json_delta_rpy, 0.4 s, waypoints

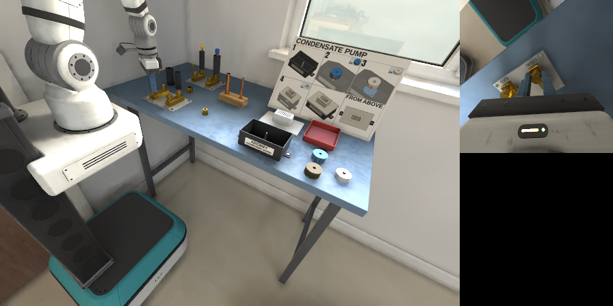R 355 58 852, 0 0 -100, 46 89 0, 22. Camera -177 -624 1222, 67 36 -64, 54 -84 9

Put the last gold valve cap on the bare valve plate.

{"arm": {"position": {"x": 1.2, "y": -0.9, "z": -1.2}, "rotation": {"roll": 0.2, "pitch": 0.2, "yaw": -13.7}, "grip": 0.17}}
